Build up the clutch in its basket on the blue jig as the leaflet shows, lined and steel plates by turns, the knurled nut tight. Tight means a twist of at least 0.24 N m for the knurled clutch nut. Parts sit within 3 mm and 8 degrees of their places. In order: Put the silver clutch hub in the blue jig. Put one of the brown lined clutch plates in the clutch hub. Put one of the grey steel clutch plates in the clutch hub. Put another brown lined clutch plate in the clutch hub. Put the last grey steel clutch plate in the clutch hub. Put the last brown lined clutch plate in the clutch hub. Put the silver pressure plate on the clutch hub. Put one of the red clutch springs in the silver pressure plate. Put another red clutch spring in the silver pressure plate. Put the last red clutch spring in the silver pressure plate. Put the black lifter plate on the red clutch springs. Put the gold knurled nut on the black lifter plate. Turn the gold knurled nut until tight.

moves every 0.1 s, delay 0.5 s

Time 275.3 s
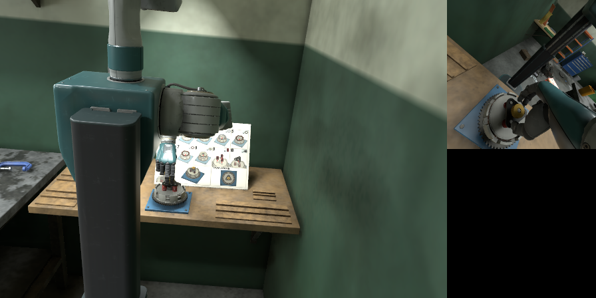C522 R462659558498600500526500403038t515520624i524573625m506573625r490540566l479539559e501580526

R499499499t501513496m500494497r500500497l501500497
Rt501514496i499491498m500491497r500500497
R500499499500503500500t502517495i499489497m500489497l501501498
R500499499501516500500t503528489i498484495m499485494r500500497l500500498e503500500
R499499499501531500500t504531488i498483495m499484494l500500498
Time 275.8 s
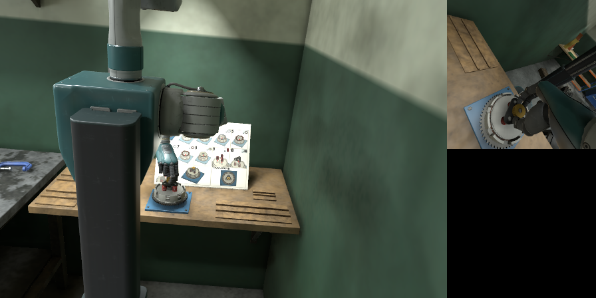C522 R462660558500600500546500411025t515528624i523568625m506568625r490540564l479539558e498579526

R500499499501539501500t504532487i498483495m499484493r500501497l500500498
R500499498500541501500m500483493l500501498
R500499498500541500500i497483494r500501498l500501498e527503494
R499499498500541500500r500501498
R499499498501541500500
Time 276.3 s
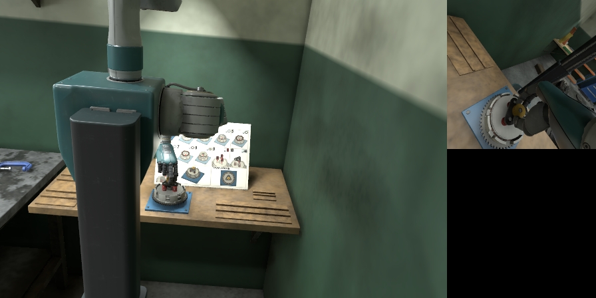C522 R462660558501600500519500402022t515530624i524566625m505566625r490540559l479540554e500579526

R499499498501541501500m500484493r500501499l500501499
R499499499501540501500e538501486
R499499499501540501500
R499499499501541500500
R499499499501541500500e534497483
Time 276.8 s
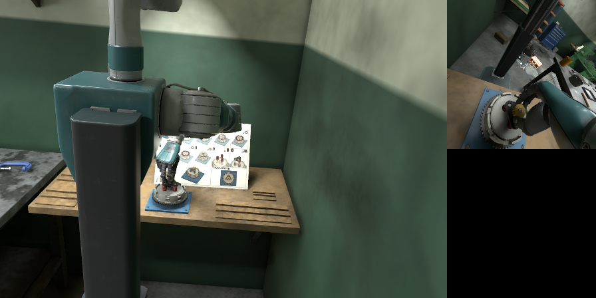C522 R462659558501600500454500411022t515529624i524566625m506566625r490542557l478541552e515582522

R499500499501541501500
R499500499501540501500e527490486
R500499499500538500500
R500500499500536500500e515480495
R499499499501526500500t505532486r499501500
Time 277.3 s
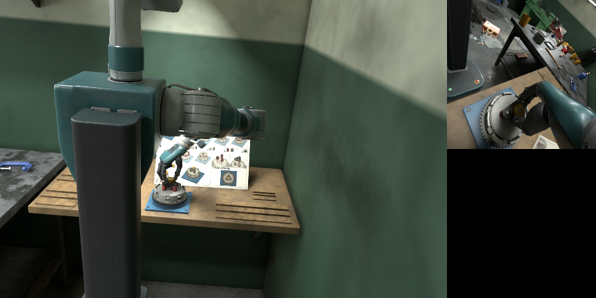C522 R463659558501600500406501465022t515529624i524566625m506566625r490542556l478542551e535582514

R499499499501512500500
hold
R499499500500501500500
hold
hold
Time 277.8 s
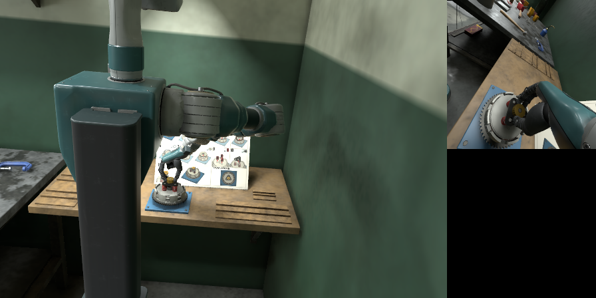C522 R462659557500600500404500527022t514529624i524565625m506566625r490542556l478542551e544574509

R500499500500507500500
R500500499500517500500e504496498
R499500499500525500500e507506493
R499500499500528500500e509522486
R499500499501529500500
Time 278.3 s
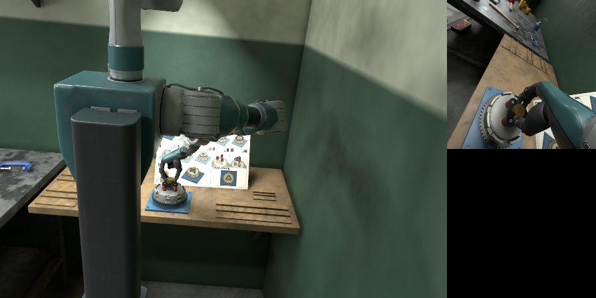C522 R463659557500600500405500530022t515529624i525566625m506566625r490543556l478542551e544573509

R499500499501529499500
R499499500501523500500
R499499500501512500500t507532486
hold
hold
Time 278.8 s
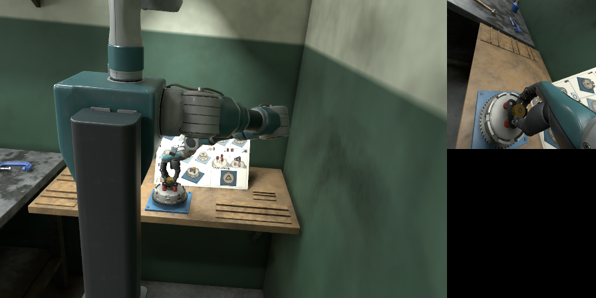C522 R462659557500600500427500569022t514529624i525566625m506566625r490543556l478542551e548579505

R499499500500511500500
R499499500500523500500
R499499500501529500500
R499499500501529500500e488516501
R499499500500529500500t509533486i496483494
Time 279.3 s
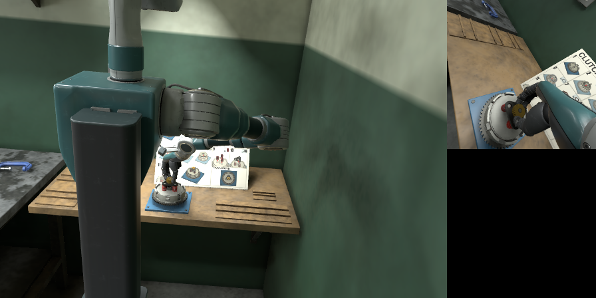C522 R462659557500600500439500579022t514529624i525565625m506566625r490543556l478542551e548584503

R499499500500527500500
R499499499501517499500
R499499499501507499500
hold
hold
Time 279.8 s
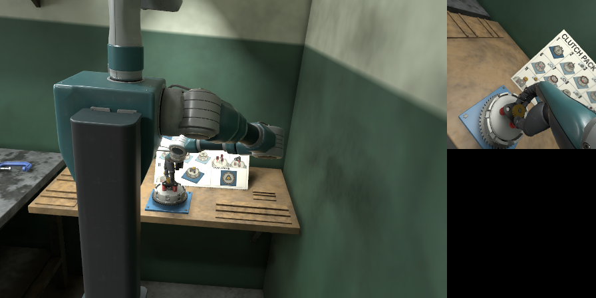C522 R462659557499600500480500598022t513529624i525565625m507566625r490543556l478542551e543593502

R499499499500512500500t511533485
R499499499500523500500e483510506
R499499499500528500500
R499499499500529500500t512533486
R499499499500529499500
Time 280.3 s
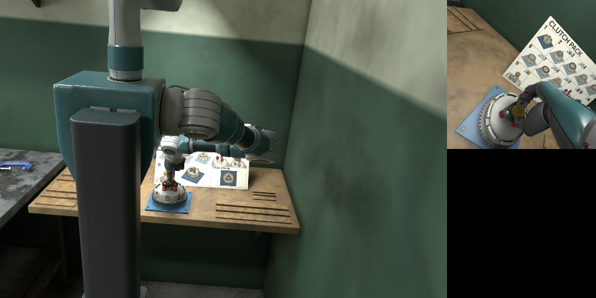C522 R462659557500600500495500600022t512529624i524566625m507566625r490543556l478542551e540596503

R498499499500527499500e475511507
R497499499500517500500t514534486
R498499499500507500500
hold
hold
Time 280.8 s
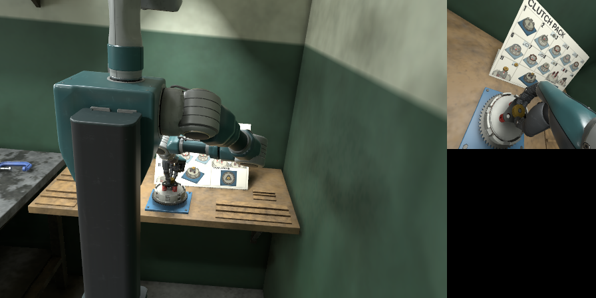C522 R463659557500600500540500592022t512528624i524565625m507565624r490543556l478542551e530602505

R499499499500508499500
R499499499500513499500
R499499499500511500500
hold
hold
